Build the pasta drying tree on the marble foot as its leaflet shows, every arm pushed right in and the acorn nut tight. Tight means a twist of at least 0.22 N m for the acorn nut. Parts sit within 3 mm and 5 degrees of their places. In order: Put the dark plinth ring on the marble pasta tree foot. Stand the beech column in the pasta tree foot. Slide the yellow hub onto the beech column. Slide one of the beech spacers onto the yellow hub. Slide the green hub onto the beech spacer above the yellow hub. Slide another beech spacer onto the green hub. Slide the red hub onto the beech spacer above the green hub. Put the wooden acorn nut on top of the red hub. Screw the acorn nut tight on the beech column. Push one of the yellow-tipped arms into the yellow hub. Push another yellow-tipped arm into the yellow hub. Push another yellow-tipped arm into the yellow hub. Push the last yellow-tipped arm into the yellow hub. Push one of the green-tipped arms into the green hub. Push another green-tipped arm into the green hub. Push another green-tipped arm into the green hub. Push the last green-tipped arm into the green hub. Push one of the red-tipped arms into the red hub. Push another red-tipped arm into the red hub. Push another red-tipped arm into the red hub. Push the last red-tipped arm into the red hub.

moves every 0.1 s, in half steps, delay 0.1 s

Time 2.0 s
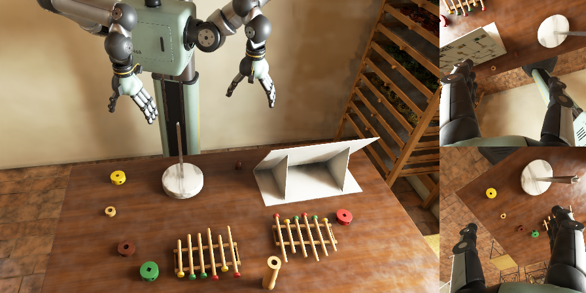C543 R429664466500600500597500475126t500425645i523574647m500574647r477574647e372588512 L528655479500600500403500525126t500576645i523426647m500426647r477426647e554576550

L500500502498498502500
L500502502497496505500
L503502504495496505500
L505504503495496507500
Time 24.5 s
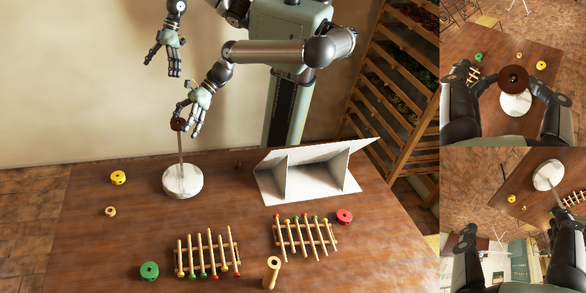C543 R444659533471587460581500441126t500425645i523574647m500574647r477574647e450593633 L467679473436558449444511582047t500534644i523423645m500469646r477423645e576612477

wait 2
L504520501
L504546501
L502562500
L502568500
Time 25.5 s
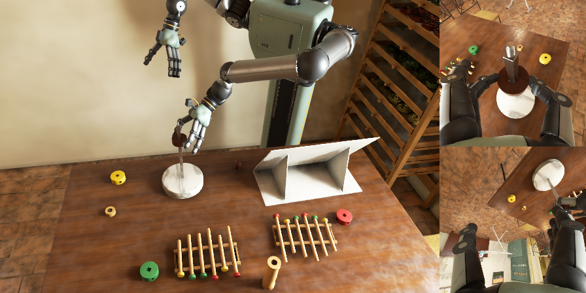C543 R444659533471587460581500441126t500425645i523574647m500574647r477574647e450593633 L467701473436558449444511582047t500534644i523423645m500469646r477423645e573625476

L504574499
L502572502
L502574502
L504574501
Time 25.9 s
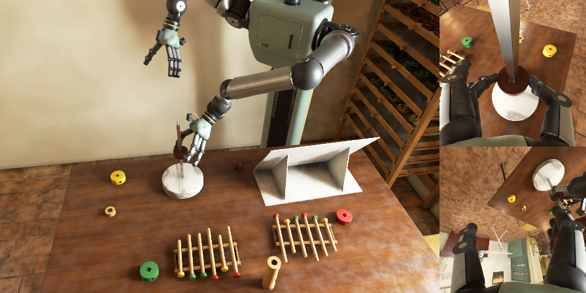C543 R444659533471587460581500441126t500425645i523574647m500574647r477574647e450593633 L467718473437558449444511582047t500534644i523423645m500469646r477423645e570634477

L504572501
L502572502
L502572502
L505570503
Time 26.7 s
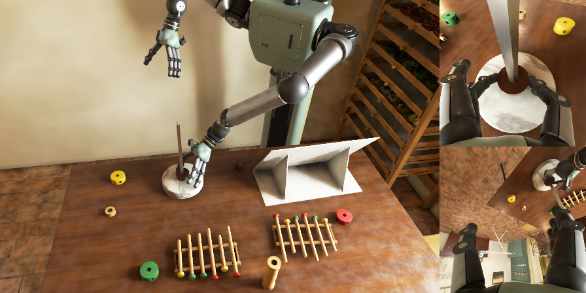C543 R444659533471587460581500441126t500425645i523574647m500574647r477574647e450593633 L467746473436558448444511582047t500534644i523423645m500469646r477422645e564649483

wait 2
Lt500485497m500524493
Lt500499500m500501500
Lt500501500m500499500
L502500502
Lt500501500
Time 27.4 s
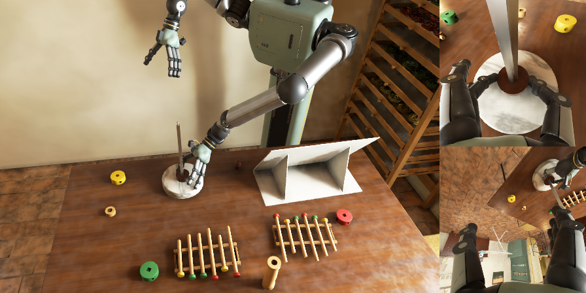C543 R444659533471587460581500441126t500425645i523574647m500574647r477574647e450593633 L467746473436557448444512582052t500536644i523423645m500466647r477422645e564649483

Lt500501500m500501500
Lt500505500i500498499m500496500r500499499
Lt500510500i500487493m500491500r500491495
Lt500512500i500486492m500487499r500481488
Lt500515500i500486492m500488500r500483490
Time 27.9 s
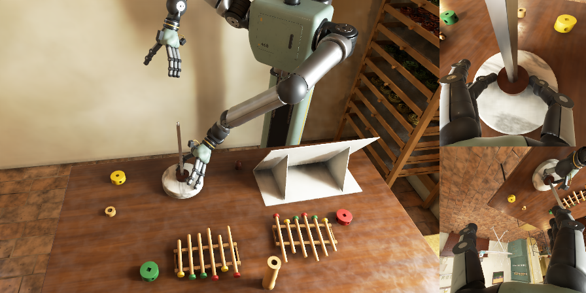C543 R444659533471587460581500441126t500425645i523574647m500574647r477574647e450593633 L467746473436557448444512582061t500540644i523416642m500461647r477418643e564649483

Lt500516500i500487491m500493500r500483488
Lt500515500i500489491
Lt500513499i500492493
Li500495496
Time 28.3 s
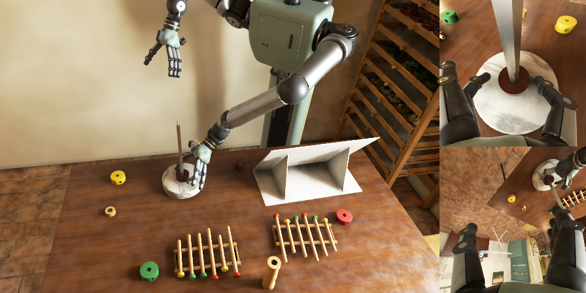C543 R444659533471587460581500441126t500425645i523574647m500574647r477574647e450593633 L467746473436557448444511582081t500551645i523402632m500453647r477399630e564649483

L514496509i500497498
L534488518
L551478519t500503500
L558468515500498500500t500494501
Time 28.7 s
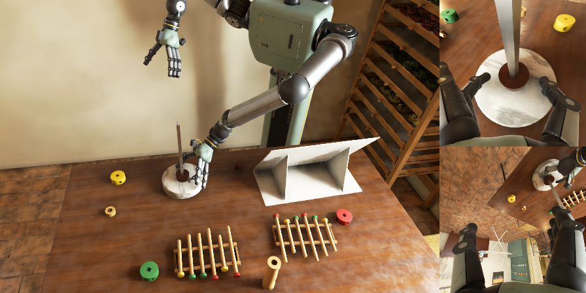C543 R444659533471587460581500441126t500425645i523574647m500574647r477574647e450593633 L471745475436558449444511582088t500559644i523397629m500453647r477398629e567646480

L552466494500494500500t500492501
L537470460502492500500t500492501
L523472428502488500500
L519470409502484500500t500497500
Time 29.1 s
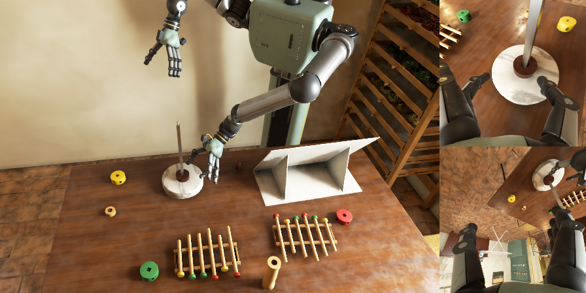C543 R444659533471587460581500441126t500425645i523574647m500574647r477574647e450593633 L481739471439558447440510580082t500552645i523398629m500453647r477398629e574641474

L516466397502480500500
L515464391504478499500
L518466393504478499500
L524468391502476500500
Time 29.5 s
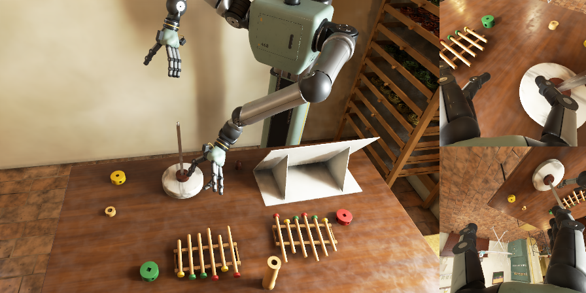C543 R444659533471587460581500441126t500425645i523574647m500574647r477574647e450593633 L484732448448560439429509570080t500550645i523398629m500453647r477398629e581638471

L536474391502476502500
L547478395502474502500
L558482399500474502500
L565488408500474502500
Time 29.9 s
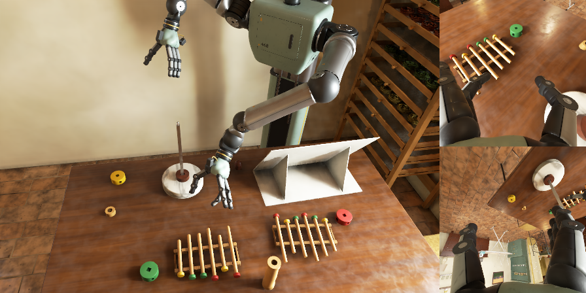C543 R444659533471587460581500441126t500425645i523574647m500574647r477574647e450593634 L492727425459561432417507556080t500550645i523398629m500453647r477398629e586638468

L576492412500474500500
L582496421498474500500
L585498426498474502500
L592500427498476502500
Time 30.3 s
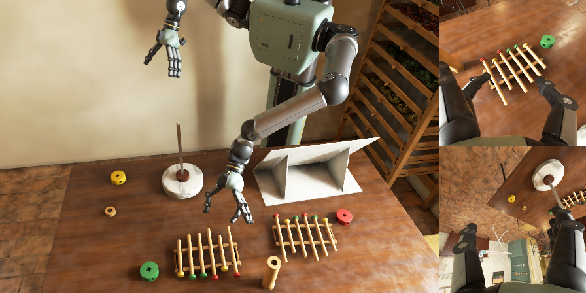C543 R444659533471587460581500441126t500425645i523574647m500574647r477574647e450593634 L508726406473560425408507539080t500550645i523398629m500453647r477398629e594638466

L595502432498478502500
L597506436496478503500
L596506440496480503500
L591506445498482502500
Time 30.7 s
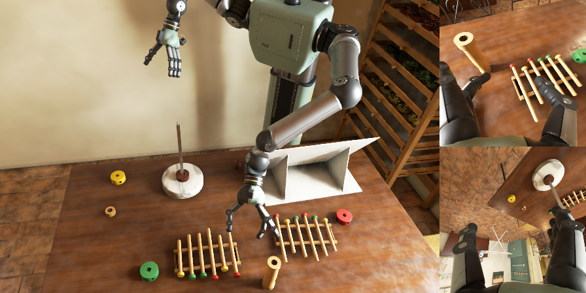C543 R444659533471587460581500441126t500425645i523574647m500574647r477574647e450593634 L529727391484559421403505523080t500550645i523398629m500453647r477398629e604639463

L579506456498486502500
R502498502 L559504468498492500500
L537502481498496500500
L517500493
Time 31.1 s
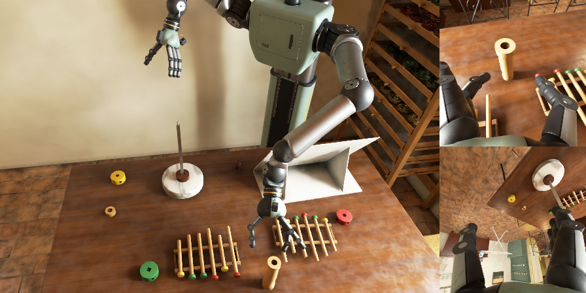C543 R444659533471587460581500441126t500425645i523574647m500574647r477574647e450593634 L544728382491558419401505515080t500550645i523398629m500452647r477398629e610640462

hold
hold
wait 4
L498498502
hold
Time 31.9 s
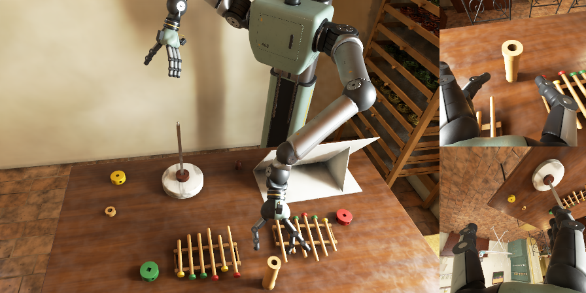C543 R444659533471587460581500441126t500425645i523574647m500574647r477574647e450593633 L545729381491557419401504514080t500550645i523398629m500452647r477398629e610640462

hold
hold
L503506483t500498500m500503500
L503516465t500494500m500507500
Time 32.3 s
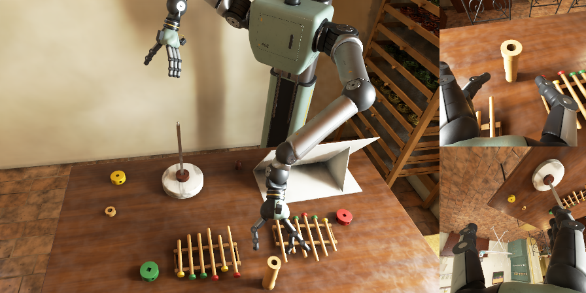C543 R444659533471587460581500441126t500425645i523574647m500574647r477574647e450593633 L545729381491557419401504514080t500550645i523398629m500453647r477398629e609641462

L502520457t500491500m500510500
L498516460t500490500m500505500
L497514464t500491500m500505500
L498510468t500501500m500506499
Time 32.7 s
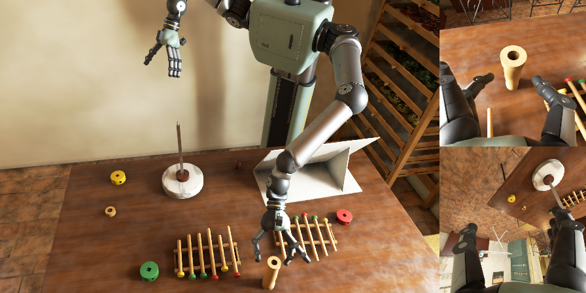C543 R444659533471587460581500441126t500425645i523574647m500574647r477574647e450593633 L544733371491558419401504514064t500542645i523398629m500460647r477398629e604646464

L502506481t500492499i500502502m500521496r500503503
L501500496t500498500i500500499m500502500r500499500
Lt500491499i500501500m500509499r500501501
Lt500499500i500498498m500492502r500499499
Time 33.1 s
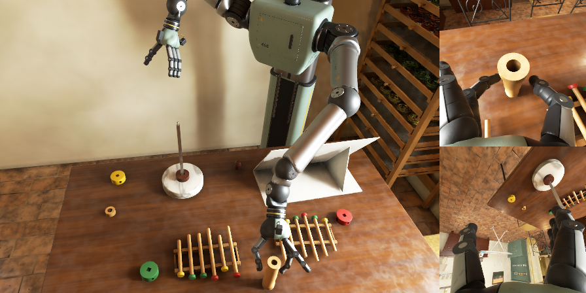C543 R444659533471587460581500441126t500425645i523574647m500574647r477574647e450593634 L544735368491557419401504514048t500537645i523399631m500471645r477398630e602648464

Lt500499500i500497497m500500501
Lt500497501m500503501
Lt500495500i500497497m500505500
Lm500505500
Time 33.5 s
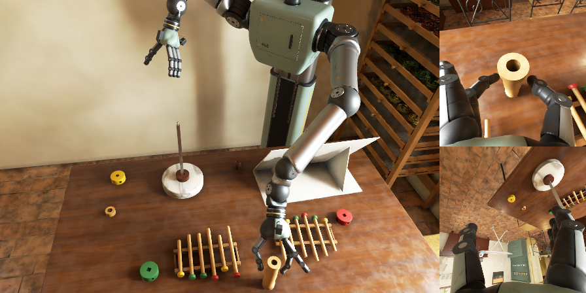C543 R444659533471587460581500441126t500425645i523574647m500574647r477574647e450593634 L544734368491557419401504514045t500534645i523401632m500471647r477400631e602648464

Lt500495500m500505500
Lt500495500m500505500
Lm500505500
Lt500499500m500501500
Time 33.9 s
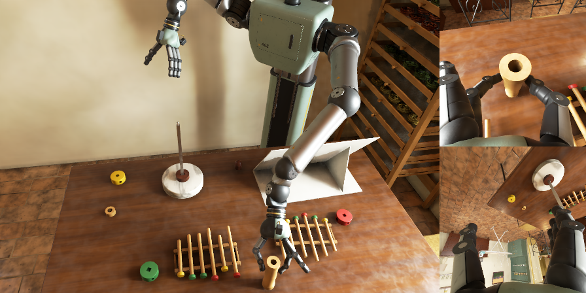C543 R444659533471587460581500441126t500425645i523574647m500574647r477574647e450593634 L544734368491557419401504514036t500529645i523401633m500476647r477399631e602648464

Lt500490497i500498498m500517494r500500499
Lt500479493i500501500m500532486r500502502
Lt500472489i500504503m500541478r500505504
Lt500472489i500505504m500537480r500506505
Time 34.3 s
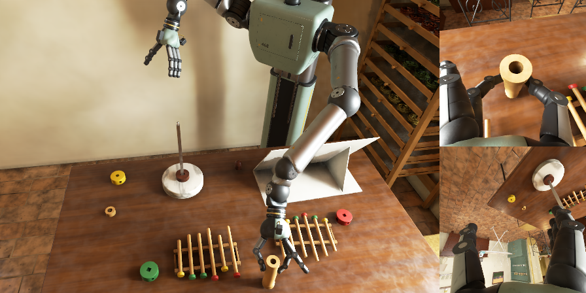C543 R444659533471587460581500441126t500425645i523574647m500574647r477574647e450593634 L544735368491557419401504514030t500528644i523405636m500480646r477403634e602648464

Lt500471488i500504503m500538480r500506505
Li500502502r500506504
L502494502i500502501
L502482502
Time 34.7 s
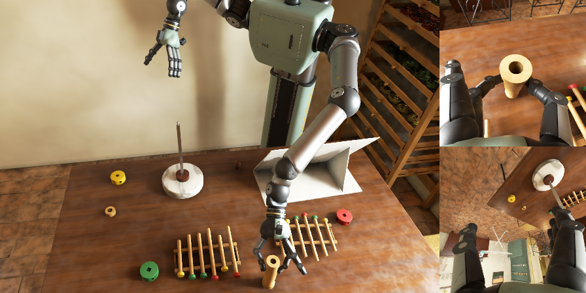C543 R444659533471587460581500441126t500425645i523574647m500574647r477574647e450593634 L544734368491557419401504514030t500527644i523410640m500480646r477412641e602648464

L500466502500498500500
L500454502
L500450502
L502454502
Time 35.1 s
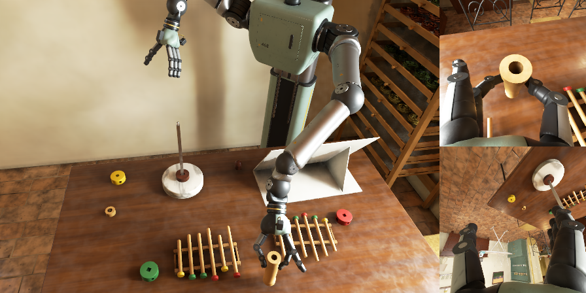C543 R444659533471587460581500441126t500425645i523574647m500574647r477574647e450593634 L544726368492557419401504513030t500527644i523415642m500480646r477415643e604642463

L502464502
L502478502i500496498r500496497
hold
hold
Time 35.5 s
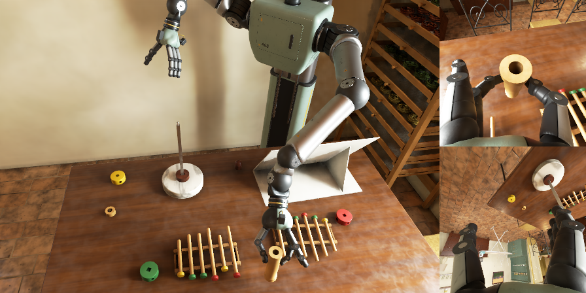C543 R444659533471587460581500441126t500425645i523574647m500574647r477574647e450593634 L544722368492558419401504513030t500527644i523413641m500480646r477416643e606639463

hold
L487486517500504500500
L470470536500506500500i500501500
L455454554502508500500
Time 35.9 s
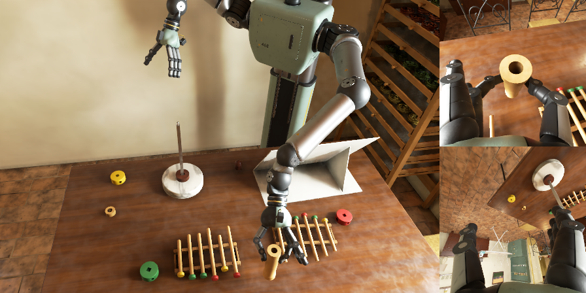C543 R444659533471587460581500441126t500425645i523574647m500574647r477574647e450593634 L541719371490558419401504516030t500527644i523412640m500480646r477416643e606637463

L446448566502510500500i500502501r500495497
L437442574502514500500i500505502
L433440576502516500500
L433438576502518500500i500505503
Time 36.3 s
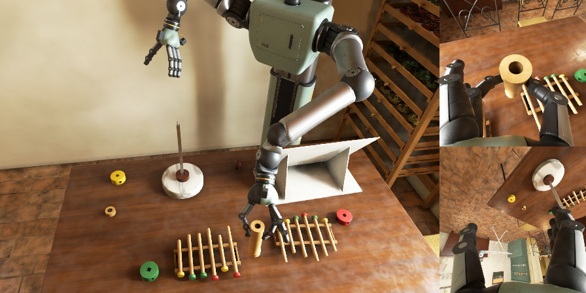C543 R444659533471587460581500441126t500425645i523574647m500574647r477574647e450593634 L527707386482559421403504525030t500527644i523417643m500480646r477412641e606629463

L433440576504518499500i500505503
L433440576502518500500
L434440578502520500500i500502501
L436440580502520500500
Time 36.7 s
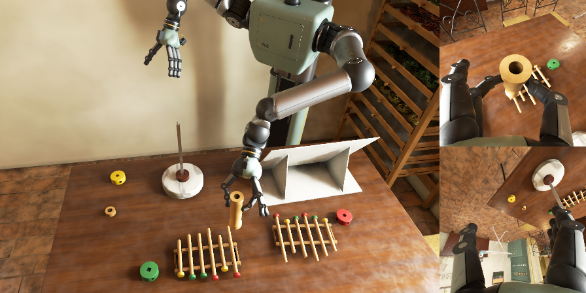C543 R444659533471587460581500441126t500425645i523574647m500574647r477574647e450593633 L513695403471560425408504539030t500527644i523421645m500480646r477411640e603621464

L436438580502522500500
L434438578500522500500
L435440576500522500500
L433440576500522500500
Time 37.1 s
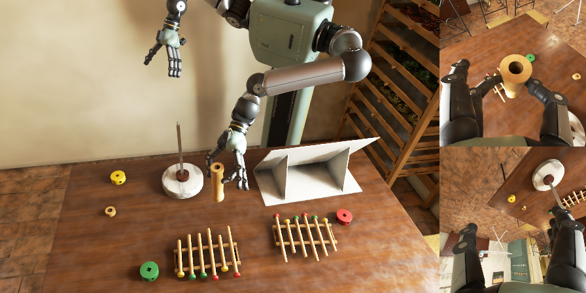C543 R444659533471587460581500441126t500425645i523574647m500574647r477574647e450593633 L498682420460560431415504553030t500527644i523421645m500480646r477411640e599614467

L435438576500520502500
L435440576500520502500
L435440576500520500500
L435440574498520500500e458468527
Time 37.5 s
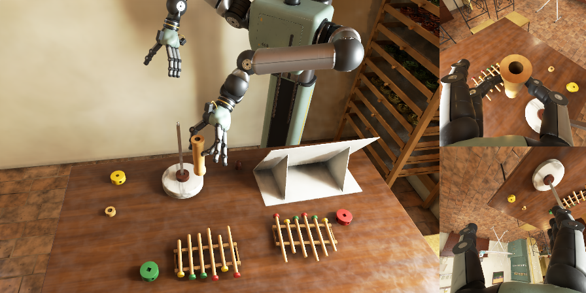C543 R444659533471587460581500441126t500425645i523574647m500574647r477574647e450593633 L483669436450560438424504565030t500527644i523421645m500480646r477411640e592608471

L433438574498520502500
L433440574498518502500
L433440576498516502500
L439444573498514502500
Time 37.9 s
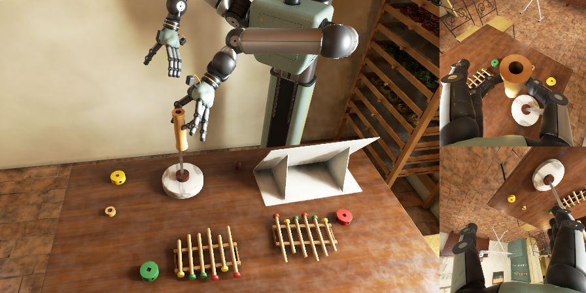C543 R444659533471587460581500441126t500425645i523574647m500574647r477574647e450593633 L467657452441559445434504575030t500527644i523421645m500480646r477411640e582602478

L445448564498512502500
L457458551498510502500
L470470536
L487482519500502502500
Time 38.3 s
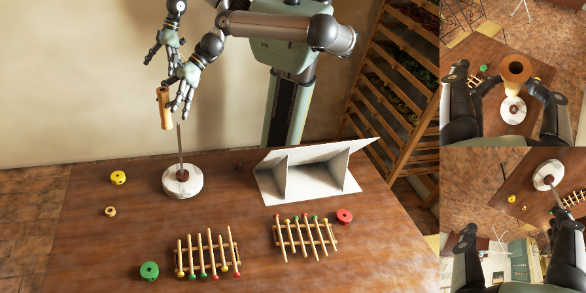C543 R444659533471587460581500441126t500425645i523574647m500574647r477574647e450593633 L457648464437558448439505579030t500527644i523421645m500480646r477411640e575598484

hold
hold
L504498499
hold
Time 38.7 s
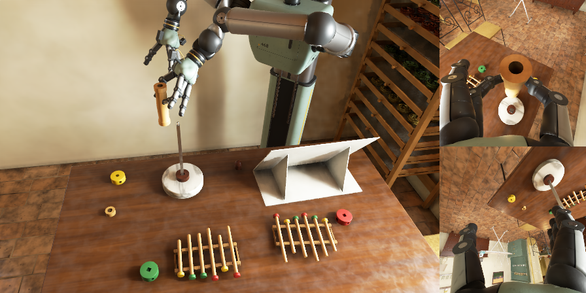C543 R444659533471587460581500441126t500425645i523574647m500574647r477574647e450593633 L456647464436557449439504579030t500527644i523421645m500480646r477411640e575598485

hold
hold
hold
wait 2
L506498499
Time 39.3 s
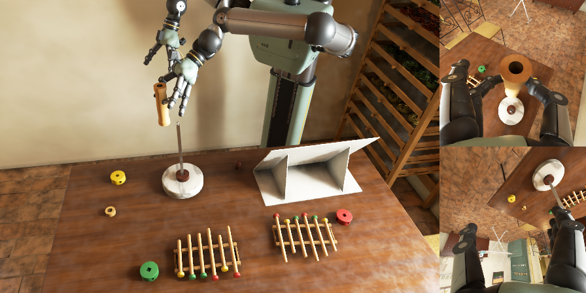C543 R444659533471587460581500441126t500425645i523574647m500574647r477574647e450593633 L456647464436557449439504579030t500527644i523421645m500480646r477411640e575598485

hold
hold
hold
L521500514
L538502529
